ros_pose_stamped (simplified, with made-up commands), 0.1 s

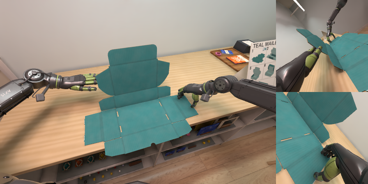R 572 -156 867, 1 1 -100, 62 78 2, 66, tips 15 6 124, 21 87 125, 4 88 126, -12 87 122, -27 89 109. L 460 330 939, 21 -37 -90, -44 79 -43, 30, tips 55 -103 75, 27 -143 97, 4 -153 102, -18 -145 97, -40 -123 85. Base. Head 12 46. Camera 99 18 1382, 68 14 -72, 20 -98 0
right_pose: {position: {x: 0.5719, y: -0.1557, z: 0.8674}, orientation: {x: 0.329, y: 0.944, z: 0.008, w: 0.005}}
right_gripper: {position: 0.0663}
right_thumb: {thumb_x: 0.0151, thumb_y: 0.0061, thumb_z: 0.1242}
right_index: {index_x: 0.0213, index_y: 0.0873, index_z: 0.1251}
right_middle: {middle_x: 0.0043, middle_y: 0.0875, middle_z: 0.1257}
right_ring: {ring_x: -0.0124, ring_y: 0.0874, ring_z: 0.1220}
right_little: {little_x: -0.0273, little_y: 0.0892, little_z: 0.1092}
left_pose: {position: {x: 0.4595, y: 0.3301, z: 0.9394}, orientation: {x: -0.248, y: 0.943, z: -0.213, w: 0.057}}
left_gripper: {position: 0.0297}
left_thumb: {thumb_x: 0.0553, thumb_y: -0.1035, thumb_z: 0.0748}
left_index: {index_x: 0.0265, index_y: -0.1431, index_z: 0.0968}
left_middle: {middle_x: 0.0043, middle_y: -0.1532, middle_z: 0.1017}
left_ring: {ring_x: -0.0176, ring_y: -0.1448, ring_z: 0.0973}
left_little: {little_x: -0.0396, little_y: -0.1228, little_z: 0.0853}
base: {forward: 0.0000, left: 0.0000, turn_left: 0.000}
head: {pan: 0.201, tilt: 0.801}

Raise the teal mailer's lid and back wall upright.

right_pose: {position: {x: 0.5703, y: -0.1559, z: 0.8590}, orientation: {x: 0.328, y: 0.945, z: 0.013, w: 0.006}}
right_gripper: {position: 0.0515}
right_thumb: {thumb_x: 0.0152, thumb_y: 0.0110, thumb_z: 0.1250}
right_index: {index_x: 0.0213, index_y: 0.0870, index_z: 0.1251}
right_middle: {middle_x: 0.0042, middle_y: 0.0877, middle_z: 0.1257}
right_ring: {ring_x: -0.0123, ring_y: 0.0868, ring_z: 0.1220}
right_little: {little_x: -0.0273, little_y: 0.0894, little_z: 0.1093}
left_pose: {position: {x: 0.4375, y: 0.3172, z: 0.9432}, orientation: {x: -0.248, y: 0.943, z: -0.214, w: 0.056}}
left_gripper: {position: 0.0295}
left_thumb: {thumb_x: 0.0553, thumb_y: -0.1034, thumb_z: 0.0749}
left_index: {index_x: 0.0267, index_y: -0.1433, index_z: 0.0970}
left_middle: {middle_x: 0.0043, middle_y: -0.1528, middle_z: 0.1023}
left_ring: {ring_x: -0.0180, ring_y: -0.1456, ring_z: 0.0969}
left_little: {little_x: -0.0397, little_y: -0.1227, little_z: 0.0853}
base: {forward: 0.0001, left: 0.0000, turn_left: 0.000}
head: {pan: 0.200, tilt: 0.800}
